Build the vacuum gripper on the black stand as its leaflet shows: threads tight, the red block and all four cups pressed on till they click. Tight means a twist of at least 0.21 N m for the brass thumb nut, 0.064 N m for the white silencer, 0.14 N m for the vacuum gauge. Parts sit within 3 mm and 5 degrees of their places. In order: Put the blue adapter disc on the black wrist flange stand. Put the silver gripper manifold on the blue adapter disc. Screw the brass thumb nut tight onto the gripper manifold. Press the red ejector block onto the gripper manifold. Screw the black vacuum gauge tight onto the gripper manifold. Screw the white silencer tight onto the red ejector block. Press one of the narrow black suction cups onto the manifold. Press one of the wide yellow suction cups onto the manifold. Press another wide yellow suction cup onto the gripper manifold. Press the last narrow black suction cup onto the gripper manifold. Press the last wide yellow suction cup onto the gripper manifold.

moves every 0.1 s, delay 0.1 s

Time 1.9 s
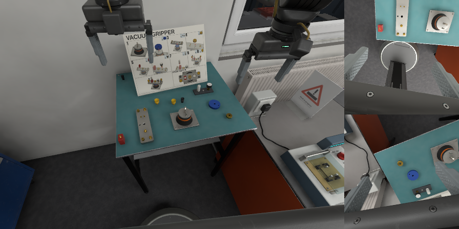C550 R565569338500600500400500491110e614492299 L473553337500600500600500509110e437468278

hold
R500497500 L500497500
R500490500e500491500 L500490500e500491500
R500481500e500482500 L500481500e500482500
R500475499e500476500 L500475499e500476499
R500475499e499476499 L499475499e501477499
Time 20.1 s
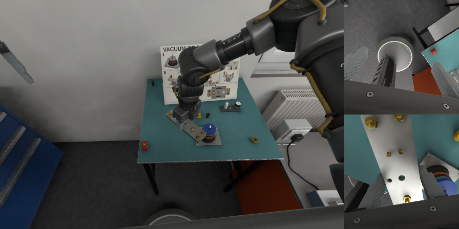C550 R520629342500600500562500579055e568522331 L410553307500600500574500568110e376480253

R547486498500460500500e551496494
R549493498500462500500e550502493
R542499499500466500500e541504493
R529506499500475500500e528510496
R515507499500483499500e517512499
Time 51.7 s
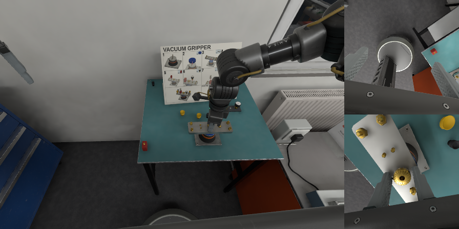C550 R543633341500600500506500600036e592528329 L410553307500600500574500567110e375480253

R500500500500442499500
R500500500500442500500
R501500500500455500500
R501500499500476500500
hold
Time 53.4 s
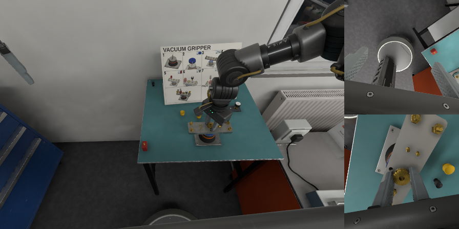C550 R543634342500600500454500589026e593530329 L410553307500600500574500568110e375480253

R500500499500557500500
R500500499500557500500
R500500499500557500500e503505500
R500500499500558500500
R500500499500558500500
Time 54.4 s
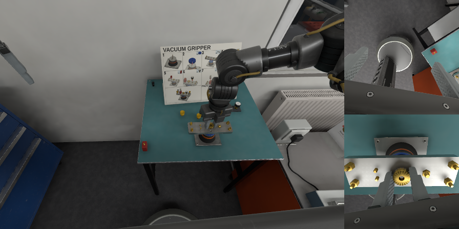C550 R543634342500600500600500504026e596537329 L410553307500600500574500568110e375480253

R500500499500558500500e502507500
R500500499500557500500
R500500499501557500500
R500500499501558500500e499497500
R500500499500557501500e499493499
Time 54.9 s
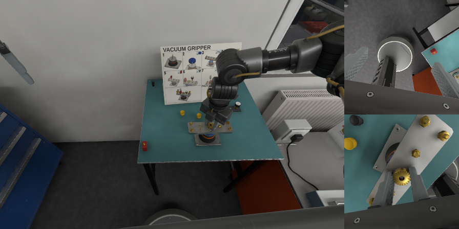C550 R543634341501600500565500424026e597540329 L410553307500600500574500568110e375480253

R500500499500558501500
R500500499501558501500
R500500499501558500500e502500500
R500500499501557500500e497494501
R500500499501557500500
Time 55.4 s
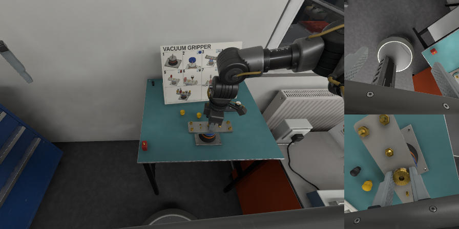C551 R543633341500600500462500407026e596538329 L410552307500600500574500567110e375480253

R500500500500558500500
R500500500500557500500e501506500
R500500500501545500500
R500500500501525500500
hold
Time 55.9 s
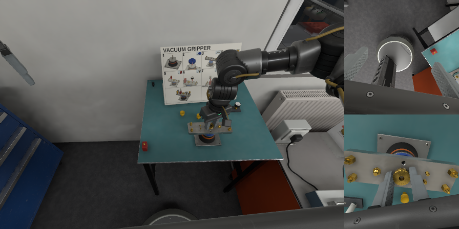C550 R543634341500600500406500467026e597541329 L410554307500600500574500568110e375481253

R500500500500501500500
hold
hold
R500500500500500500510
hold
hold
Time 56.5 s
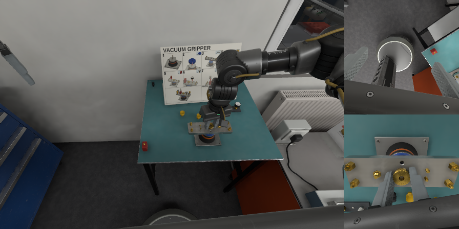C550 R543634341500600500403500474032e597542329 L410554307500600500574500568110e375481253

hold
R500499499500496500500
R500499499500477500500
R500499500500457500500
R500500500500445500500e496492500
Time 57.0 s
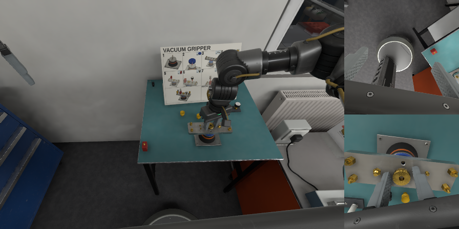C550 R543634341500600500410500456036e597541329 L410554307500600500574500568110e375481253

R500500500500442500500
R500500500500442500500
R500500500500442500500e497492500
R500500500500442500500
R500500500500442499500
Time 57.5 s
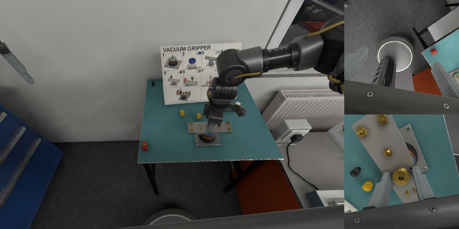C550 R543634341500600500489500401036e596537329 L410553307500600500574500567110e375480253

R500499500500442500500
R500500500500442500500e495492500
R501500500500442500500
R500500500500442500500
R500500500500442500500
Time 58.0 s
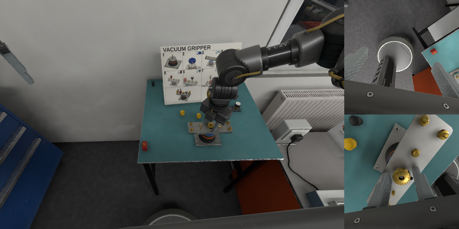C550 R543634341500600500578500438036e594533329 L410553307500600500574500568110e375480253

R500500500500442500500e494492500
R500499500500442500500
R500499500500442500500
R500500500500442500500e496490499
R500500500500442500500e498497500
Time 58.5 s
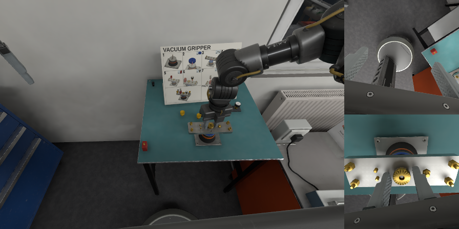C550 R543634341500600500590500543036e592529329 L410553307500600500574500567110e375480253

R500499500500443500500
R500500499500443500500
R500500500500442500500
R500500500500442500500e503504500
R500500500500442500500
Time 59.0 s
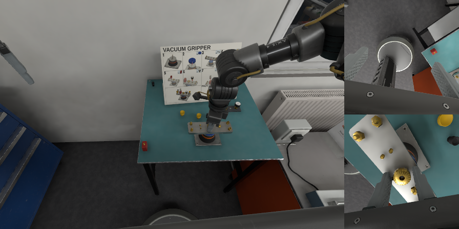C550 R543634342500600500512500599036e592528329 L410553307500600500574500568110e375480253

R501500500500442500500
R500500500500442500500
R500500500500446500500e502504500
R500500499500465499500
hold
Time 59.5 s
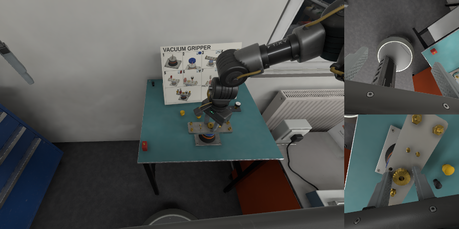C550 R543633341500600500430500572036e592529329 L410553307500600500574500567110e376480253

R500500500500497500500
hold
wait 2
R500499500500501500463
hold
R500500500500500500500
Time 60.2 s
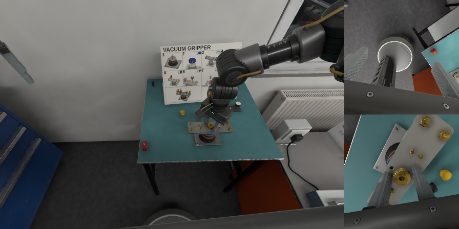C550 R543633341500600500429500570029e592529329 L410553307500600500574500568110e375480253

R500500500
R500500500500512500500
R500500500500533500500
R500500500500550500500
R500500500500557500500
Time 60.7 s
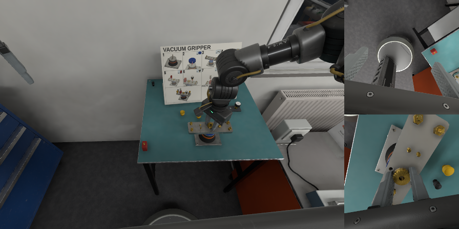C550 R543633341500600500451500587026e593531329 L410553307500600500574500568110e375480253

R500500500500558500500
R500500500500557500500
R500500500500558500500e504506500
R500500499500558500500
R500500499501557500500
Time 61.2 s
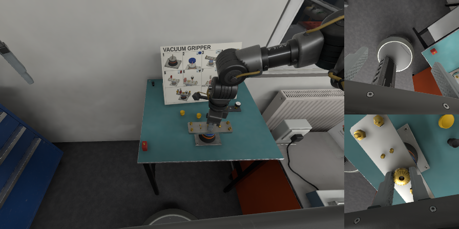C550 R543633342500600500538500593026e595534329 L410553307500600500574500568110e375480253

R500500499501557500500
R500500499501557500500e503506500
R500500499500558500500
R500500499500558500500
R500500499500558500500e502506500
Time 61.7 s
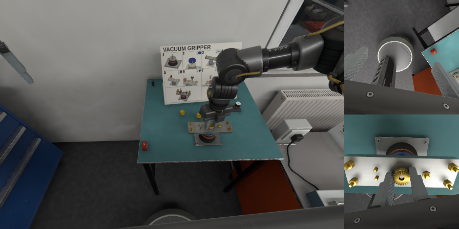C550 R543633342500600500598500518026e596538329 L410553307500600500574500567110e375480253

R500500499500557500500
R500500499500557500500e500497500
R500500499501557500500e498495500
R499500499501557500500
R499500499500558500500
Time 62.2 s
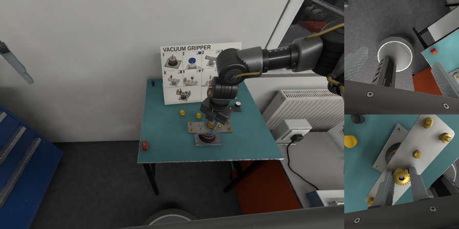C550 R543633342500600500569500427026e597539329 L410553307500600500574500568110e375480253

R499500499500557501500e500501500
R499500499500556501500e498494500
R499500499500554501500
R499500500500550501500
R499500500501545500500
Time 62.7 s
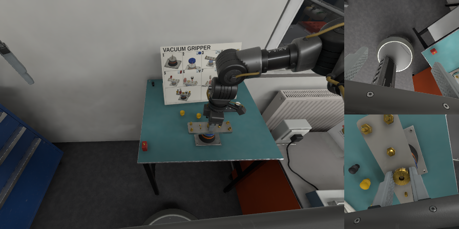C550 R543634341501600500470500405026e597540329 L410553307500600500574500568110e375480253

R500500500501538500500e501503500
R500500499500531500500
R500500499500521500500
R500500499500511500500
hold
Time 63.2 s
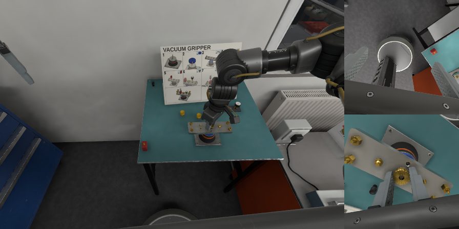C550 R543634342501600500428501431026e597541329 L410553307500600500574500568110e375480253

hold
R500500499500502500510
hold
hold
hold
R500498500
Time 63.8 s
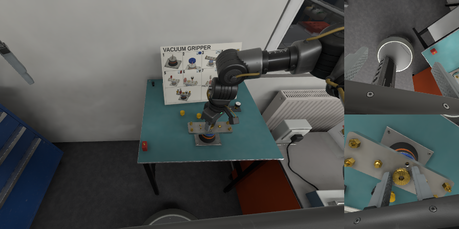C550 R543634341500600500425501433036e597541329 L410553307500600500574500568110e375480253

R499488500e497483499
R496476500500499500500e495471498
R483471497500495500500e486470500
R468475493500490500500
R455485491500485500500
